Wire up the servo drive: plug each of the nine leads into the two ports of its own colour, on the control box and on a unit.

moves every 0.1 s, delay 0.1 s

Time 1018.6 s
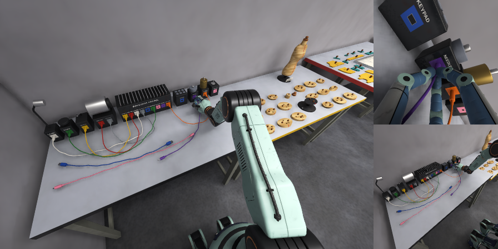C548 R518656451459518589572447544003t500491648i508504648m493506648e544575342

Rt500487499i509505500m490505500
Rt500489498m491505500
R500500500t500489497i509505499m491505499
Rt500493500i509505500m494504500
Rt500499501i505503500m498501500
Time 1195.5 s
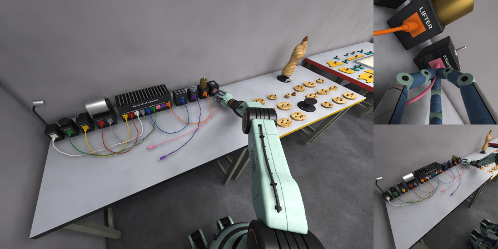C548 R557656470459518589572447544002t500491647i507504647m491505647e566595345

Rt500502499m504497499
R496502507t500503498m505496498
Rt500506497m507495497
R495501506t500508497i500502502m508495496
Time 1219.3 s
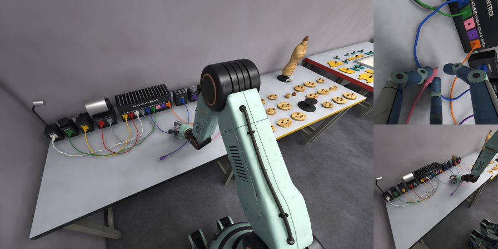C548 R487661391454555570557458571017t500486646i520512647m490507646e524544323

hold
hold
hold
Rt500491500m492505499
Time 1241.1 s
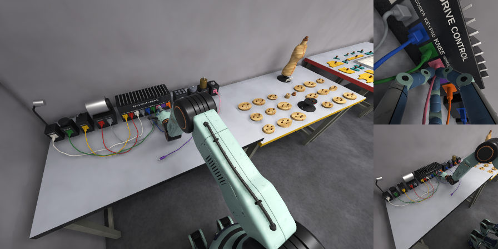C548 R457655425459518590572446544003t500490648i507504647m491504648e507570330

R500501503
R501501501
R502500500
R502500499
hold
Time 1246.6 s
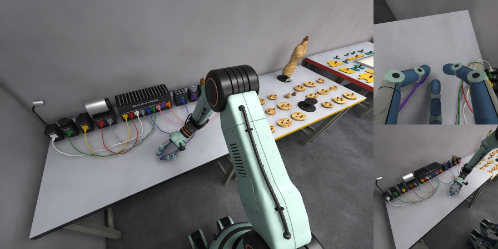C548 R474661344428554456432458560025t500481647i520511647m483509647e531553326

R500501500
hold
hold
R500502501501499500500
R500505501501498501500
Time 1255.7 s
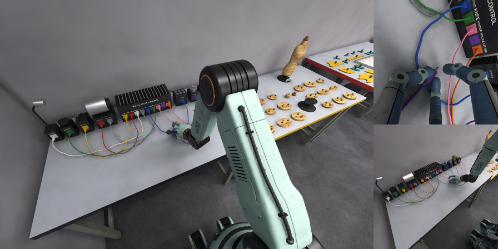C548 R484662390451555568554458573017t500486646i520511647m489506646e523544323

Rt500491500m492504500
Rt500487499m492505499
Rt500488498m492505499
Rt500495500m495503501
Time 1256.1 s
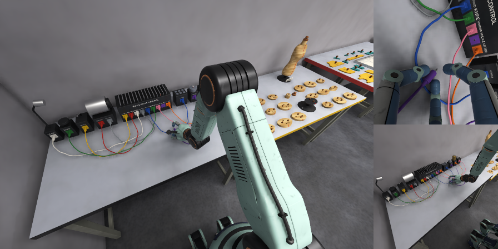C548 R484662390451555568554458573027t500477646i520511647m483509645e523544323

Rt500502501m499501501
Rt500504502m501500502
hold
hold
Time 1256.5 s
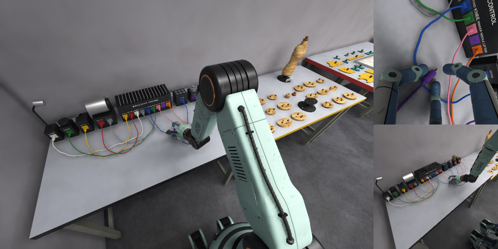C548 R484662390451555568554458573029t500478647i520511647m481511646e523544323

Rt500501500
hold
hold
hold
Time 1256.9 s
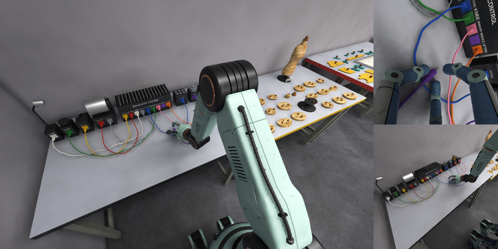C548 R484662390451555568554458573028t500479647i520511647m482511647e523544323

hold
R499500500500506501500
R497500501500511501500
R497501500500508500500
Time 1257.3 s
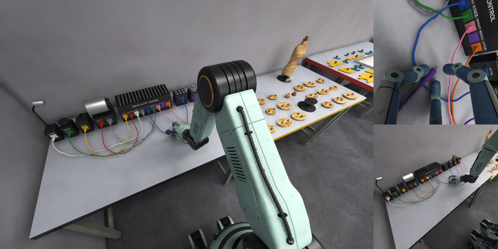C548 R484662391455555571559458569028t500479647i520511647m482511647e522545323

hold
hold
hold
hold
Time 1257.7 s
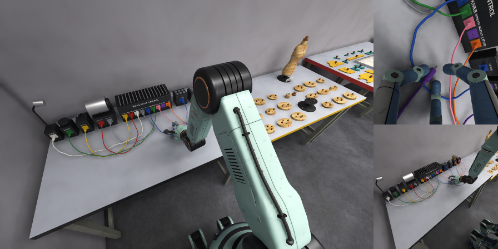C548 R483662391459555573562458567027t500479647i520511647m482511647e520545322

hold
hold
hold
Rt500502500m501499500
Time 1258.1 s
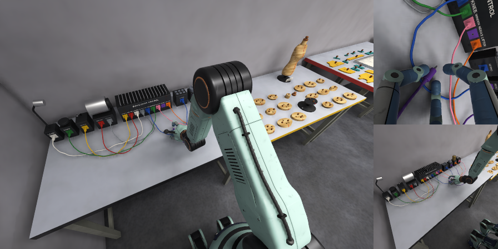C548 R483662391459555573562458567027t500479647i520511647m482511647e520545322

Rt500508500m506496500
Rt500507500
hold
hold
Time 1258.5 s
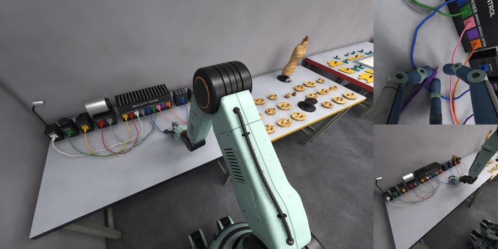C548 R483662391459555573562458567019t500485647i520511647m487508647e520545322

hold
Rt500501500
hold
Rt500502499m502498499
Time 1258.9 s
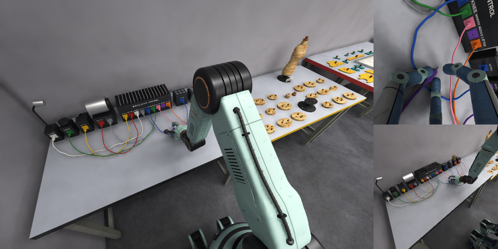C548 R483662391459555573562458567018t500486647i520511647m488507647e520545322

Rt500502499
Rm503497499
Rt500502499
hold
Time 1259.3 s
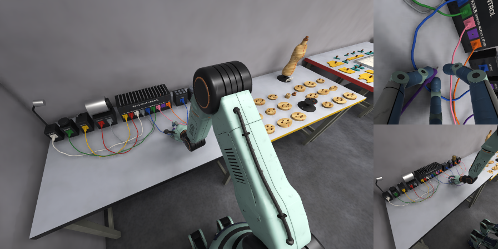C548 R483662391459555573562458567017t500487647i520511647m489507647e520545322

Rm502498498
R500499500t500501499m501498498
R500497500
R500496499
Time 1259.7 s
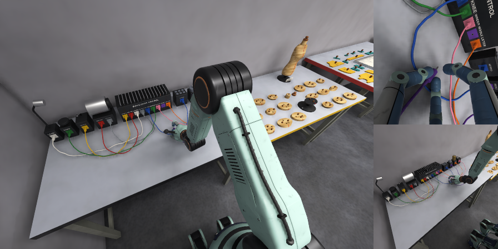C548 R483662391459555573562458567017t500487646i520511647m489507646e520545322

R501496499
R501496498
R502496496
R502498495
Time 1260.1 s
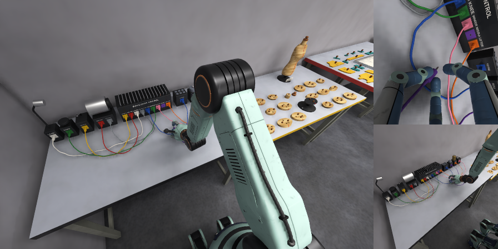C548 R484660390459555573562458567017t500486646i520511647m489506646e520543321

R502499496
hold
hold
hold
R500502500
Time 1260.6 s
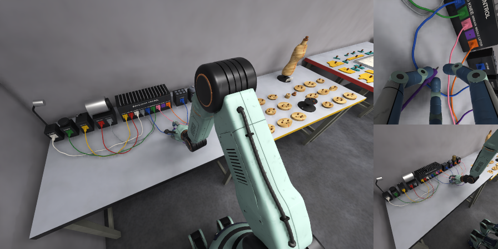C548 R484660389459555573562458566017t500486646i520511647m489506646e521542320

R500503500
R500503500
R501503500
hold
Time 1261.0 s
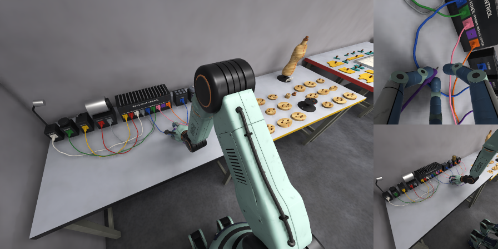C548 R484661389459555573562458567017t500486646i520511647m489506646e520543321

R500500500
hold
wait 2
Rt500493500m492504500
Rt500490500m492505499
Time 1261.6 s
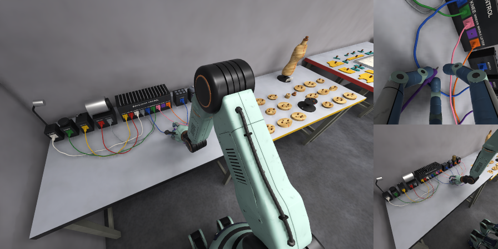C548 R485661389459555573562458567017t500486646i520511647m489506646e520543321

Rm491505499
Rt500499501m498502501
Rm501500502
Rt500503500
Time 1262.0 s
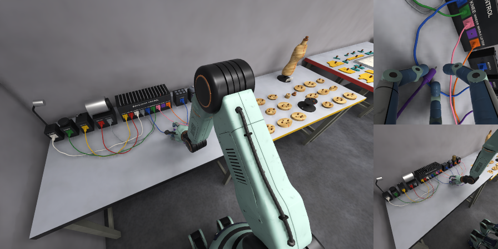C548 R485661389459555573562458567029t500478647i520511647m481511646e520543321

hold
Rm502499500
Rm501499500
hold
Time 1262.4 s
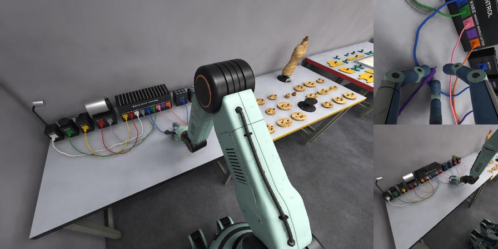C548 R485661389459555573562458567026t500480646i520511647m483510647e520543321

hold
hold
hold
hold
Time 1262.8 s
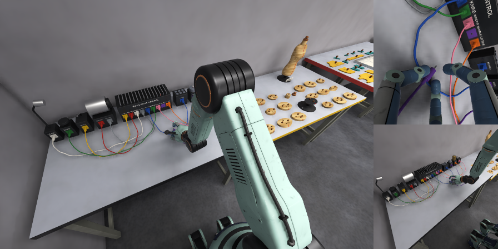C548 R485661389459555573562458567025t500481646i520511647m483510647e520543321

R499499499500501500500
R499499497500502500500
R500499495500502500500
R502499494500503500500
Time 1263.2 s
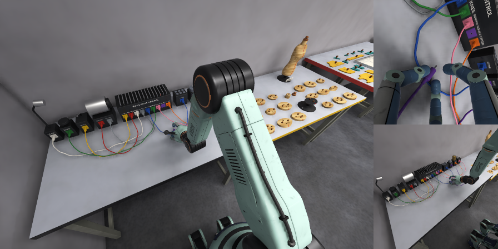C548 R484661388460555574563458565025t500481646i520511647m483510647e520543321

R503500492500503500500
R503500491500502500500
R503501491500502500500
R502501493
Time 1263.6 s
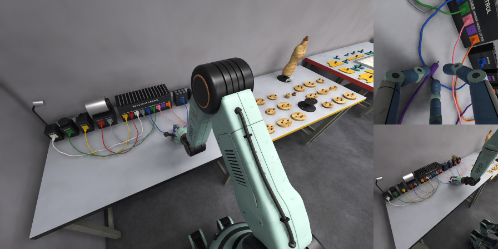C548 R486660384463555575566458563025t500481646i520511647m483510647e519542319

R502501495500501500500
R502501497500501500500
R501501498
hold
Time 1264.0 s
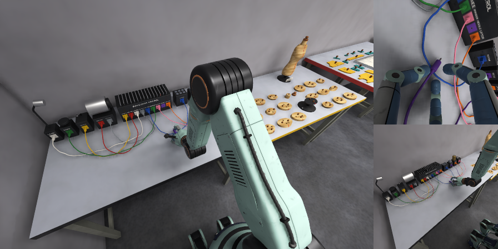C548 R487661382464555576567458562025t500481646i520511647m483510647e518542319

hold
hold
Rt500506500i497498500m505497500
hold
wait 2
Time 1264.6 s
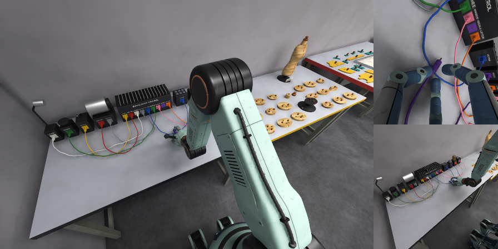C548 R487661382464555576567458562017t500486646i518510647m487507647e518542319

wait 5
R500502501
R499504501
R499505501
R499504501
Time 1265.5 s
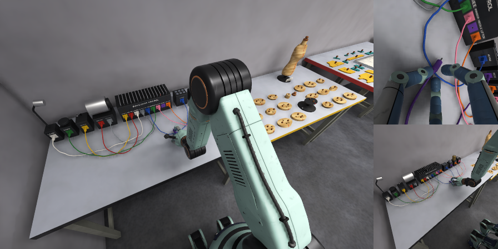C548 R486662382464555576567458562015t500486646i517509647m488507647e518543320

hold
R500501500
hold
hold
Rt500506500i492496500m505497500
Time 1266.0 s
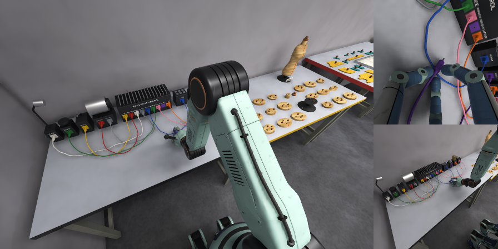C548 R486663383464554576567458562015t500486646i517509647m488507647e517544320

Ri490495500
hold
Rt500503500
Rt500504499m505497498
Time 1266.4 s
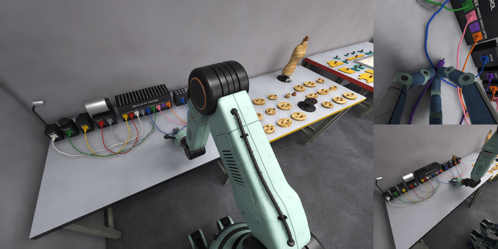C548 R486663383464554576567458562004t500490647i508505647m491505648e517544320

Rt500506498m506496497
Rt500507497m508494495
Rt500507496m509493494
Rm510491493
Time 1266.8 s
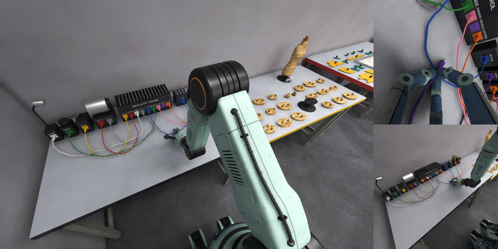C548 R486663383464554576567458562002t500492647i507505647m492506648e517544320

Rt500506495m510490492
Rt500505495i500499499m511489491
Ri499498499m511488491
hold
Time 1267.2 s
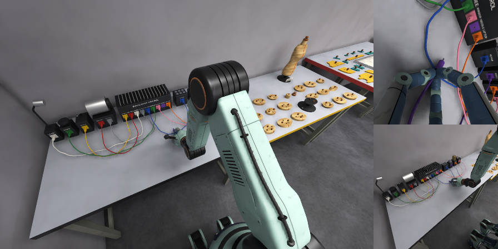C548 R486663383464554576567458562001t500491646i507504647m493504646e517544320

Rt500497501i504503500m496503500
Rt500495502i507505500m493505500
Rt500494503i509507500m492506499
Rt500497501i504502500m496503500
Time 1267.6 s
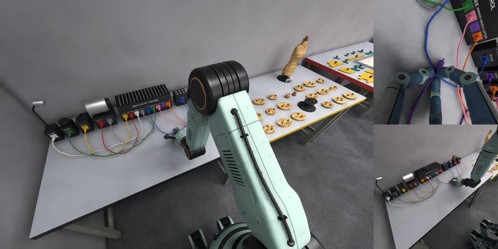C548 R486663383464554576567458562010t500487647i511506646m488506646e517544320

Rt500501500i499500501m501500501
Rt500504499i497498501m503498501
Rt500506497i497498500m504497500
Rt500502499m503498500
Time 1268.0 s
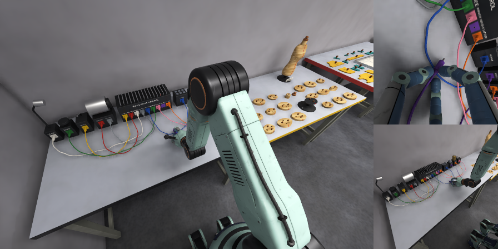C548 R486663383464555576567458562011t500488647i512507647m488507647e517544320

hold
Rt500498501
hold
Ri501500500
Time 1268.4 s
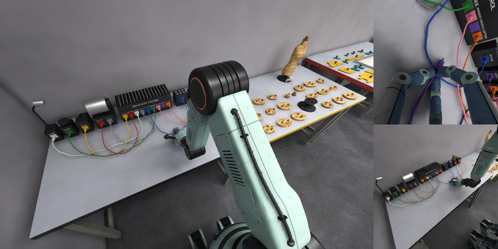C548 R486663383464554576567458562008t500489646i511506647m490506647e517544320

hold
hold
R500501500
hold
R500501499
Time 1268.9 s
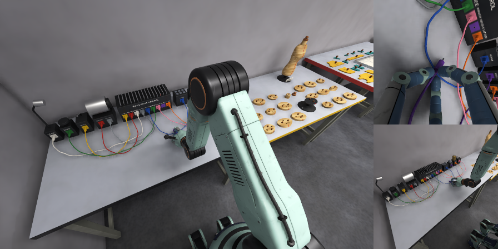C548 R486663383464554576567458562009t500489647i512506647m490506647e517544320

hold
hold
hold
R499500501
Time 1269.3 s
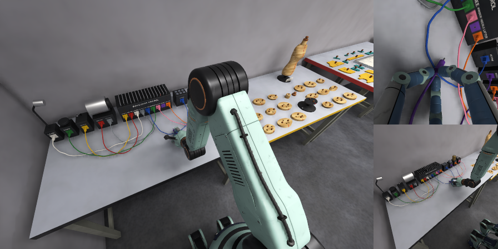C548 R486663382464554576567458562009t500489647i512506647m490506647e517544320

R499501501
hold
hold
Rt500503500i495498500m504497500
Rt500506500m507496500
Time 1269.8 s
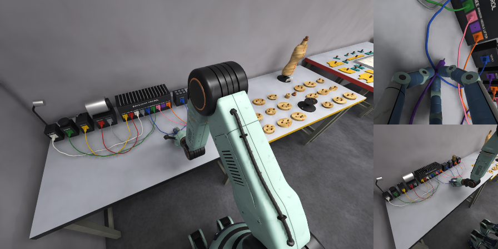C548 R486664383464554576567458562008t500489646i512506647m490506647e517544321

Rt500508500m509494499
Rt500509499i497498500m509494498
Rt500509497i499499500m509493496
Rt500509495m509492493
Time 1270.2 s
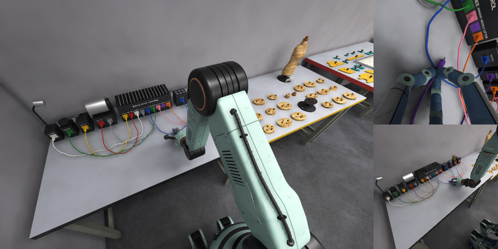C548 R486663383464554576567458562002t500492649i508505647m493505649e517544321

Rt500508492m504494495
Rt500504493i498499499m500495496
Rt500503493i498499498m499494496
Rt500505492i498499498m500494496
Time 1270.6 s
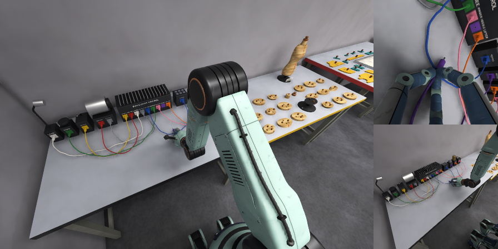C548 R486664383464554576567458562001t500491647i507504647m493505647e517544321

hold
hold
hold
R500499500
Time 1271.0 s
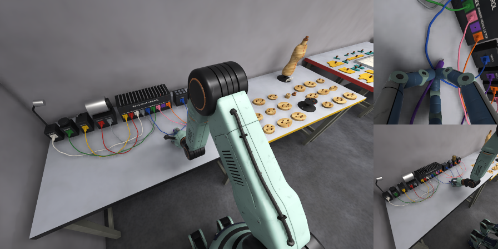C548 R486664383464554576567458562001t500491642i506503645m491504645e517544321

R500498500
R499496500
R499494500
R500492500502500501500t500501505i501501502m502500502
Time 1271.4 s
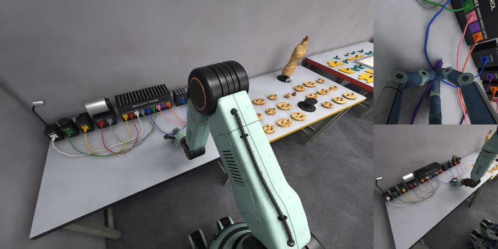C548 R486663383464555576567458562001t500491642i506503645m491504645e517543320

R500491501504500502500t500509502i501502503m505500501
R500492501505500502500t500511501i501503503m509499500
R499493501506500502500t500504502i500501501m504498499
R499494501505500502500t500499501i499499499m504494497
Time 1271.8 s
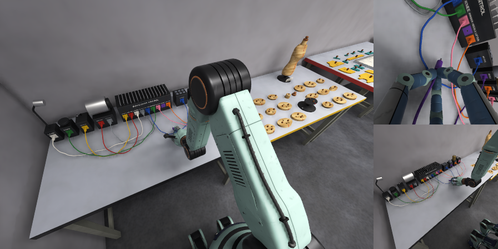C548 R486659383463550578567457560002t500495646i508506648m491508649e518542319

R499495501504500502500t500497499i499498498m505491494
R500496501t500497499m503494496
R500497501501500501500m502497497
Rm502498498
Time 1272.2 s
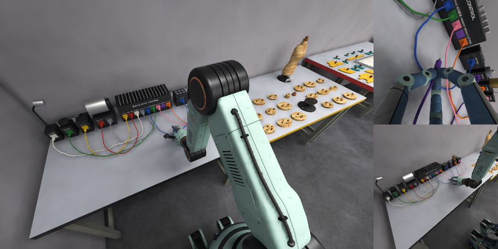C548 R485657383461545581568455557002t500493646i507505647m491506648e517543320

Ri500499500
Rm503498499
hold
hold
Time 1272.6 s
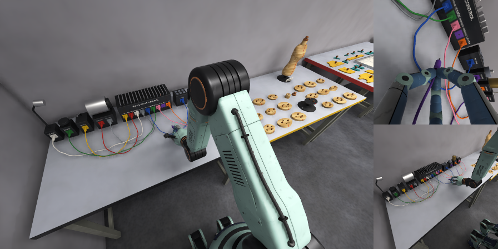C548 R485656384461544581569455557003t500492646i507505647m490506648e517543320

R499499502501501500500
R498498504
R496497508501501501500
R495495512502501501500
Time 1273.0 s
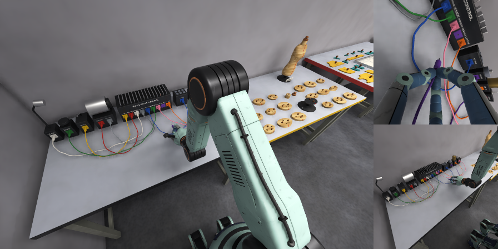C548 R485656384462543582569455556003t500492646i507505647m490506648e517543320

R493493516502501501500
R491493519503502501500
R490493520503502501500
R491495519503502501500
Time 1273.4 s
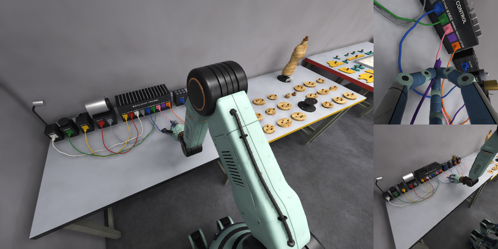C548 R482653391463540584571454553003t500492647i507505647m490506648e516544320

R492496518503503501500
R492496518504503501500
R491496518504502501500
R491498519504502502500
